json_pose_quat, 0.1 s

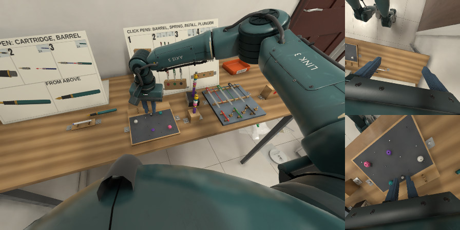R 493 -39 47, 0 0 -100, 34 94 0, 20. L 311 364 287, 0 0 -100, 0 100 0, 110. Base. Head -16 51. Camera 103 -21 478, 61 -18 -77, -28 -96 0
{"right": {"position": [0.493, -0.039, 0.047], "rotation": [0.001, -0.170, -0.985, -0.001], "gripper": 0.020}, "left": {"position": [0.311, 0.364, 0.287], "rotation": [0.000, 0.000, 1.000, 0.000], "gripper": 0.110}, "base": [0.000, 0.000, 0.000], "head": [-0.281, 0.884]}

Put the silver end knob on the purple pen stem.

{"right": {"position": [0.493, -0.040, 0.035], "rotation": [0.001, -0.134, -0.991, -0.001]}, "left": {"position": [0.311, 0.364, 0.288]}}
